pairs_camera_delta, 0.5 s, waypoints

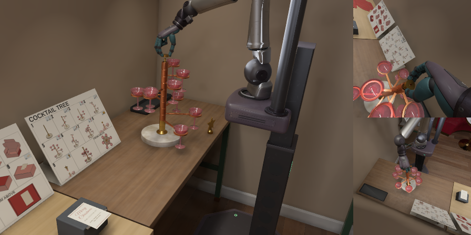R -55 -305 1471, -6 92 40, -98 2 -20, 23, tips 16 25 125, 24 62 126, 6 64 125, -10 43 56, -22 41 51. Base. Camera 775, 6 -91 -41

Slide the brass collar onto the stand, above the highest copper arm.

position x=+1 y=+4 z=+3 grip=-15 thumb thumb_x=+1 thumb_y=+16 thumb_z=-4 index index_x=-1 index_y=-8 index_z=-3 middle middle_x=+0 middle_y=-7 middle_z=-3 ring ring_x=+0 ring_y=+0 ring_z=+0 little little_x=+1 little_y=+0 little_z=+1 | base forward=+0 left=+0 turn_left=+0.0
